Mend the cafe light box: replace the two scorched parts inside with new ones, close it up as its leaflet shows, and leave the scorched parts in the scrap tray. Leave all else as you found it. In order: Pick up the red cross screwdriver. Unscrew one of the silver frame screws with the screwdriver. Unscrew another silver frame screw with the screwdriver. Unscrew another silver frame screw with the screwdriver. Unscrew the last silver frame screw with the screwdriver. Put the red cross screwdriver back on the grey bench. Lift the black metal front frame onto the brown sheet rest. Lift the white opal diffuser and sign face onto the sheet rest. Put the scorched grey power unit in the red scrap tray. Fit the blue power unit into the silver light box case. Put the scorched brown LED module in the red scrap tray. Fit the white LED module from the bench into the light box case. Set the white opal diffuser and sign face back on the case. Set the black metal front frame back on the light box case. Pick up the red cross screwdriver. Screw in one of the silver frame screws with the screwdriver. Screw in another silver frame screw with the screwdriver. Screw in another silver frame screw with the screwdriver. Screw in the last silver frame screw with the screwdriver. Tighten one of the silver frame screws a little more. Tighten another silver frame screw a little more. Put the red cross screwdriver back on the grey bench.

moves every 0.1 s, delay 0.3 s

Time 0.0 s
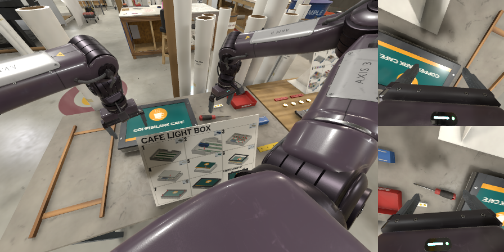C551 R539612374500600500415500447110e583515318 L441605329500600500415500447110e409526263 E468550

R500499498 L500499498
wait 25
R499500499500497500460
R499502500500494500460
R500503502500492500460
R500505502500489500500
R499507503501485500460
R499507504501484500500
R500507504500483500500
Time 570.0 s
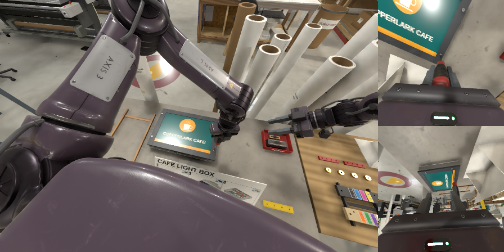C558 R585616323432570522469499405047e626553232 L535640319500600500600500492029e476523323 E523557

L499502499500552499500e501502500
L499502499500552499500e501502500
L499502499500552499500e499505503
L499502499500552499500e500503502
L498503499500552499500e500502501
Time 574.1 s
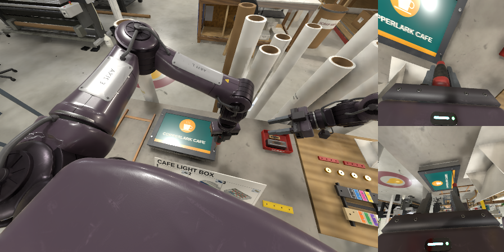C558 R585617322432570522469499405047e626553231 L535639319500600500597500526029e468542331 E523557

L498499500500449500500e501501500
L498500499500449500500e501502500
L498500499500449500500e501501500
L498499499500453500500e501500499
L498499499500458500500e501498499
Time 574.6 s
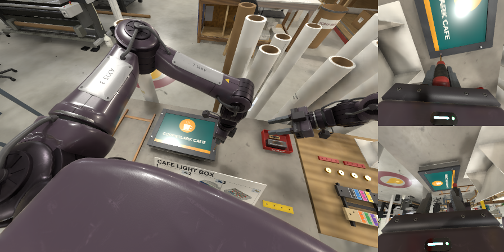C558 R585616322432570522469499405047e626553231 L535638319500600500533500594029e468540331 E523557

L498499499500465500500
L498499500500472500500
L498500500500480500500
L498499500501487500500
hold
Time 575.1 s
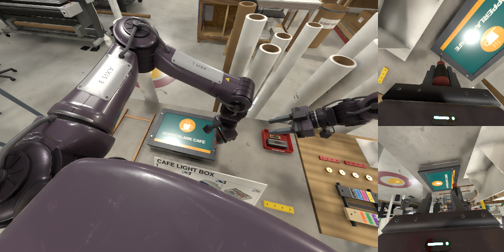C558 R585615322432570522469499405047e626553231 L535637319500600500452500588029e468540331 E523557

L498499499500499499500
hold
L498499499500500500500
hold
L499500499
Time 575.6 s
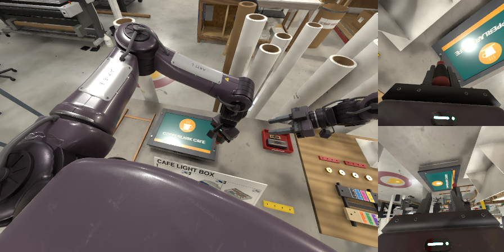C558 R585615322432570522469499405047e626553231 L535637319500600501442500581029e467541331 E523557

L498501499
L498502498e502499499
L498503498
L498503499
L498503499
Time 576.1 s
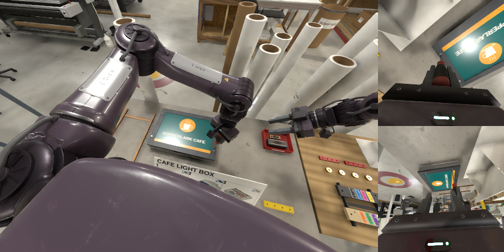C558 R585615322432570522469499405047e626553231 L535638318500600501442499581029e467541331 E523557

L498503499
L498504499499501500500
L498504499499507500500
L498504499500515500500
L498504499500525500500
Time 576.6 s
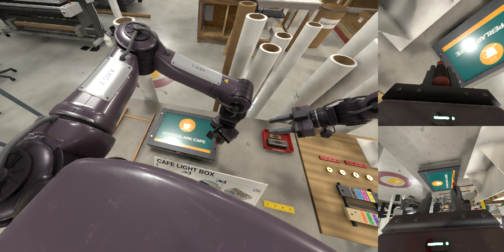C558 R585614323432570522469499405047e626553231 L535638318500600501442499581029e468541331 E523557

L499504499500535500500e506492498
L499504499500545500500
L499504499500552500500
L499504499500555500500e509487494
L499504499500556500500
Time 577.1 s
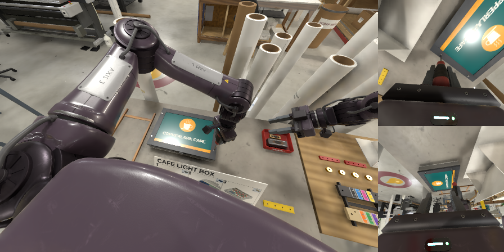C558 R585616323432570522469499405047e626553232 L535640319500600501493499600029e469538330 E523557

L499504499500556500500
L499504498500555500500e510487493
L499504498500549500500
L498504498500541499500
L498504499500531499500
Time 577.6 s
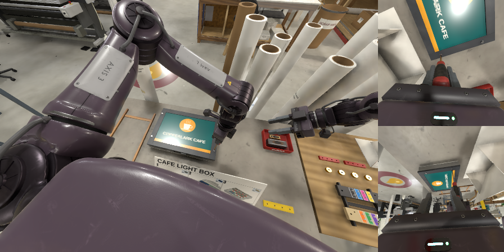C558 R585615323432570522469499405047e626553232 L535639319500600500576500565029e473529327 E523557

L499504499500521499500
L499504499500510499500
hold
L499504499500501499500
hold
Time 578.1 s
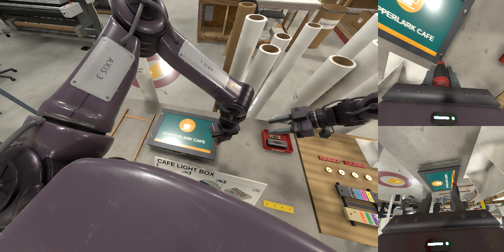C558 R585615323432570522469499405047e626553232 L536639319499600500599501511029e475526325 E523557

L499504499500501499500
L499504499500506499500e504499498
L499504499500512499500
L499504499500519499500
L499504499500524499500
L499504499500527499500
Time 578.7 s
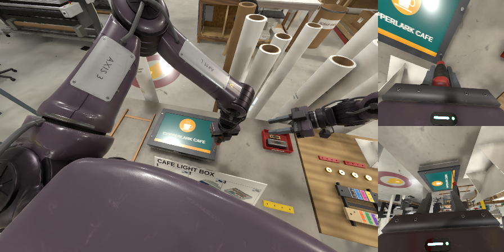C558 R585615323432570522469499405047e626553232 L536639319499600500600501501029e476524324 E523557

L499504498500527499500
L499504498500522499500
L499504499500515499500e499507503
L499504499500508499500
hold
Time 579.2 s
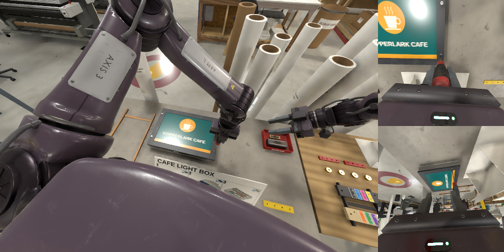C558 R585615323432570522469499405047e626553232 L536639319499600500592501460029e478521322 E523557

hold
hold
L499504499500506499500
L499504499500513499500
L499504499500519499500e502502501
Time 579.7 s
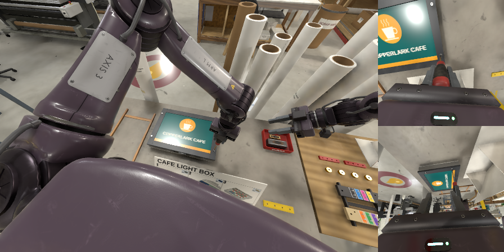C558 R585615323432570522469499405047e626553232 L536639318499600500587501451029e477522322 E523557

L499504499500524499500e499506504
L499504499500527499500
L499504499499527499500
L499504499500522499500e500504501
L499504498500515499500e497509505
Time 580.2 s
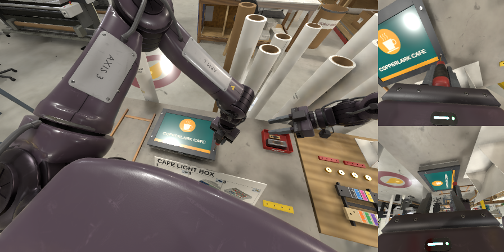C558 R585615323432570522469499405047e626553232 L535640318499600500568501427029e478522322 E523557

L499504499500508499500
hold
hold
hold
L498504499500506499500
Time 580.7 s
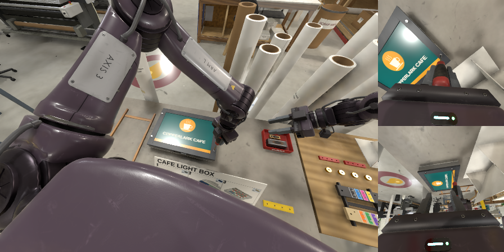C558 R585615323432570522469499405047e626553232 L535639318499600500544501410029e477522322 E523557

L498504499500513499500
L498504498499519499500
L499504498499524499500e502502501
L499504498500527499500e500506503
L499504498499527499500
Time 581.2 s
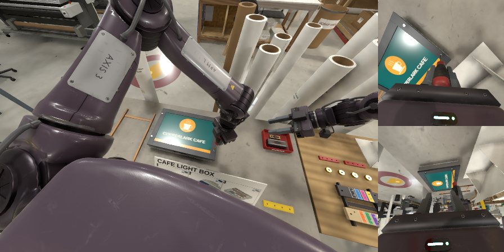C558 R585615323432570522469499405047e626553232 L535639318499600500523500403029e478521322 E523557

L498504498499522499500
L498504498499515499500e501504502
L499504498499508499500
hold
hold
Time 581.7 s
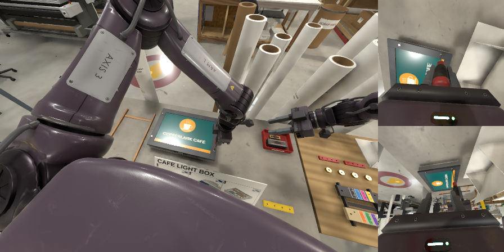C558 R585615323432570522469499405047e626553232 L535640318499600501487501401029e478521322 E523557

hold
L499504498499507499500
L499504498499513500500
L499504498500519500500e500507503
L498504498499524499500
L497504498499527499500e498505503
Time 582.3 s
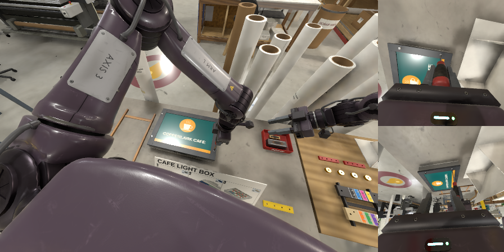C558 R585616323432570522469499405047e626553232 L535640318499600500478500402029e478520321 E523557

L498504498499526499500e498508504
L498504498499522500500
L498504498499516500500
L498504498499509500500
hold
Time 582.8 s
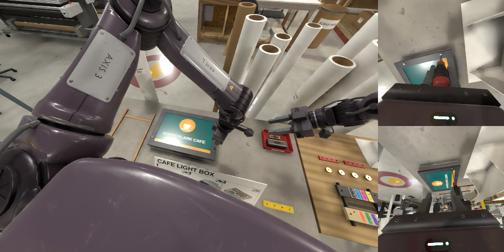C558 R585615323432571522469499405047e626553232 L535639318500600501436500423029e477521322 E523557

hold
L498501498
L498498498
L498494498
L499492498499499500500
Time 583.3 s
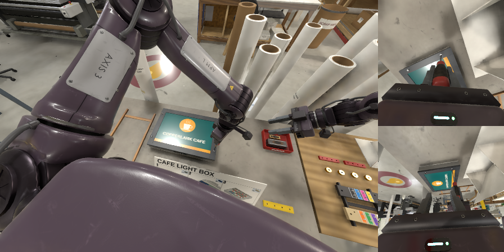C558 R585615323432570522469499405047e626553232 L535639318499600501430500429029e477520322 E523557

L499494498500495500500
L498497499500490500500
L498499500500483500500
L499500500500475500500
L499500499500467500500
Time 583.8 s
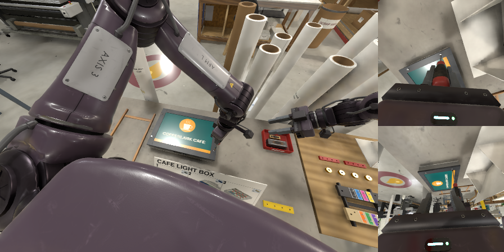C558 R585615322432570522469499405047e626553231 L535637318500600500434500425029e476520322 E523557

L499500499501460500500
L499499499501453499500
L499499499500448499500
L499499499500446500500
L499500499500446500500e498515505
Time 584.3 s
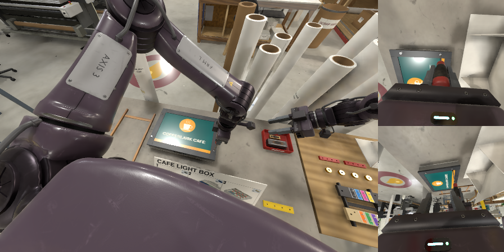C558 R585615322432570522469499405047e625553231 L535637318500600500498500400029e472526325 E523557

L499500499500446500500
L499499500500446500500
L499499500500446500500
L499500500500446500500
L499499500500446500500e499513503
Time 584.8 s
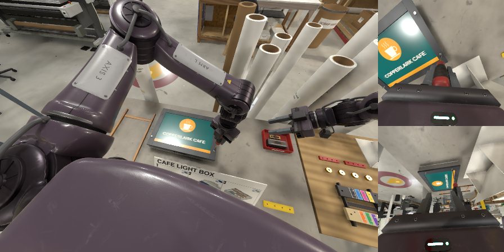C558 R585615322432570522469499405047e626553231 L535637318500600500579500439029e469534329 E523557

L499499500500446500500e501504501
L499499500501447500500e502501500
L498500499500447500500e502500499
L498499499500446500500e501500499
L498499500500446500500e501500499
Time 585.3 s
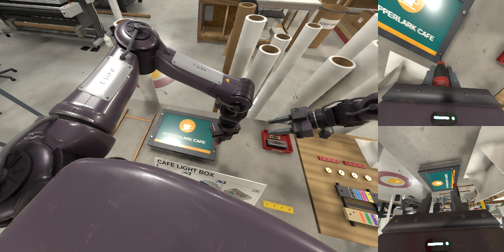C558 R585616322432570522469499405047e626553231 L535638318500600500593500536029e468540330 E523557

L498499500500446500500e501501500
L498499500500447500500e501499500
L498499499500450499500e501499500
L498499498500455499500
L497499499500463500500e500504501
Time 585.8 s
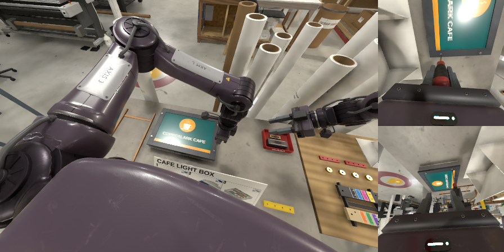C558 R585615323432570522469499405047e626553231 L535637318500600500518500598029e468539330 E523557

L497500500500471500500e503497498
L498499500500480500500
L499499498500487500500
hold
L498500499500498500500
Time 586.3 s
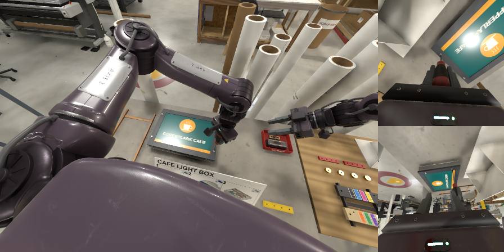C558 R585615322432571522469499405047e626553231 L535637318500600500447500585029e468539330 E523557

hold
hold
hold
L499501499
L499502499
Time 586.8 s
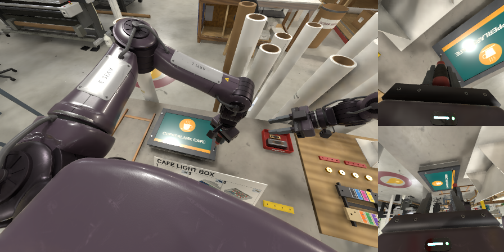C558 R585615322432570522469499405047e626553231 L535637318500600500441500581029e468539330 E523557

L499503500
L498504500
L498504499
L498503499
L498503499500502500500
L498504500500508500500e503498499
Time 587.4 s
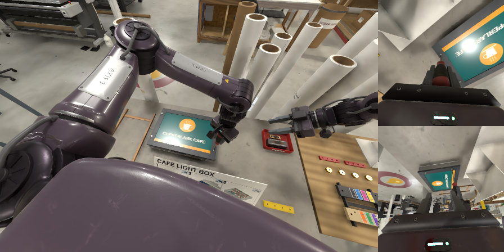C558 R585615322432570522469499405047e626553231 L535639318500600500441500581029e468540331 E523557

L498504500500517500500
L498503500500527500500
L499503500500534500500
L499503499500538500500e507491497
L498503499501538500500
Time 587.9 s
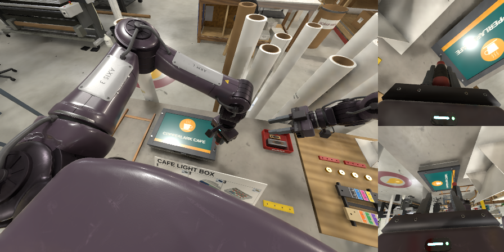C558 R585615323432570522469499405047e626553232 L535639319500600500463500593029e469539331 E523557

L498503499501531500500
L498503500500522500500
L498503500500512500500
hold
hold
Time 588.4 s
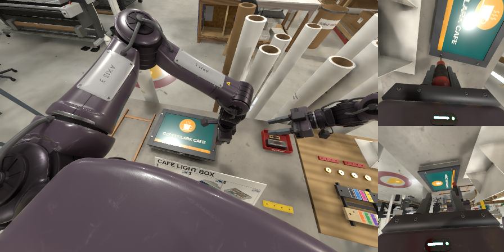C558 R585616323432570522469499405047e626553232 L535640319500600500518500598029e471535329 E523557

hold
L498503500500506499500
L498503500500512499500e504497498
L499503499500519500500
L499503499501524500500
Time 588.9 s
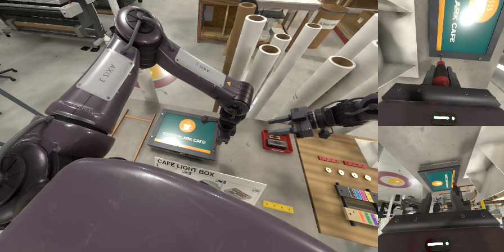C558 R585616323432570522469499405047e626553232 L535640319500600500531500595029e471534329 E523557

L499503499501526500500
L498503500500526499500
L498503500500522499500
L498503500500516499500
L499503500501509499500
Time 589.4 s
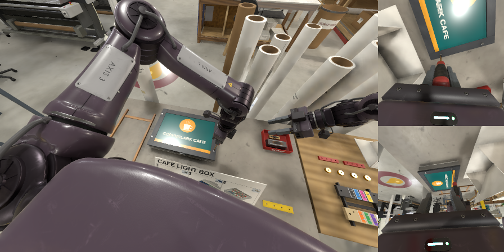C558 R585616323432570522469499405047e626553232 L535640319499600500565500576029e473531328 E523557

Le503499498
hold
hold
L498503499501506499500
L498503499500512499500
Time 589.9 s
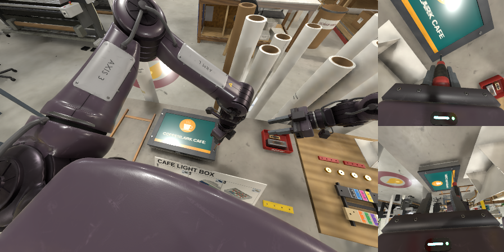C558 R585616323432570522469499405047e626553232 L536640319500600500576500565029e474529327 E523557

L499503499500519499500
L499503499500524500500
L499503499500526500500
L499503499500526499500e506494495
L499503499500522499500
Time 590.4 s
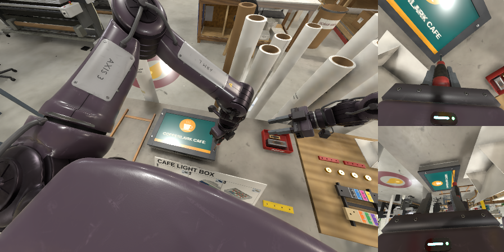C558 R585616323432570522469499405047e626553232 L536640319499600500592501539029e475527325 E523557

L499503499500516499500
L499503499500509499500
hold
hold
L498499499
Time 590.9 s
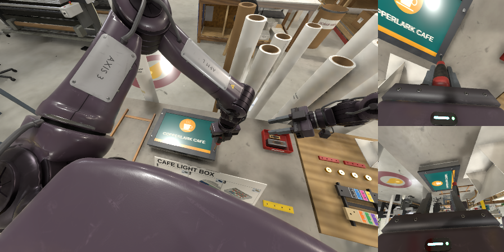C558 R585615323432570522469499405047e626553232 L536639319499600500599501510029e477523323 E523557

L498494499
L498489500
L498486500500499500500
L499490501501496500500
L500495504501491500500
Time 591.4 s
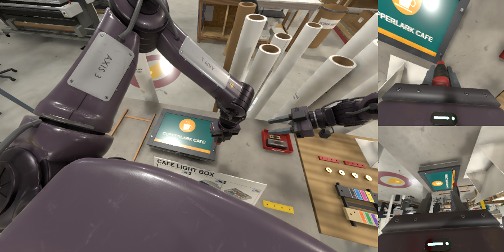C558 R585615323432570522469499405047e625553231 L535637318500600500600500510029e475522323 E523557

L501498508500484500500
L501498512500477500500
L502498518500469500500e498509504
L503497521500462499500
L504496524500456499500
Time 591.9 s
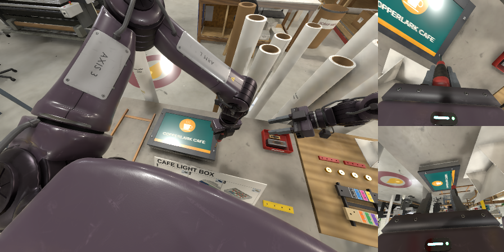C558 R585615323432570522469499405047e625553232 L536634322500600500594500533029e473523324 E523557

L505497527500452500500e502515505
L505497528500450500500
L504498527501451500500
L504499527500450500500
L504500527500450500500e510516500
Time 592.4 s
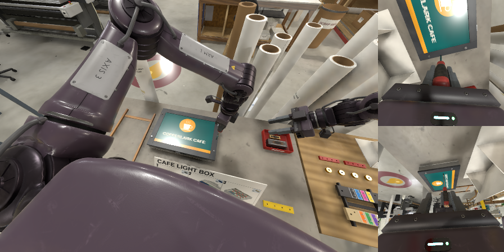C558 R585615322432570522469499405047e626553231 L540633336500600500537500593029e472530327 E523557

L504501526501450500500
L505502525501451500500
L504502524500455499500
L503502522500459499500
L502501517501466500500
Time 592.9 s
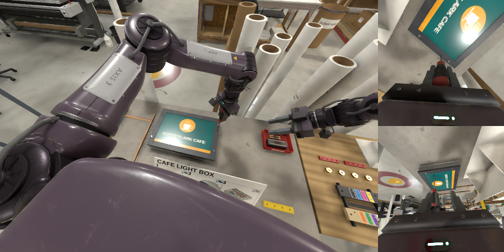C558 R585615322432570522469499405047e626553231 L543634351499600500446499584029e476539327 E523557

L501500513501474500500
L501499509500482500500
L499500505500488500500
L499500502
hold
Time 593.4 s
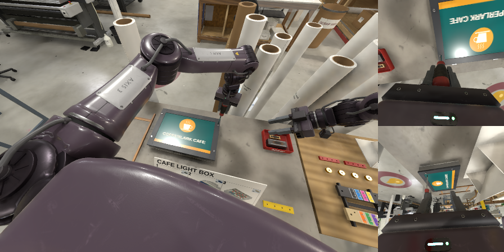C558 R585615322432570522469499405047e626553231 L545635361499600500408499540029e482546326 E523557

L497499499500500500500
hold
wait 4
L497499497
hold
hold
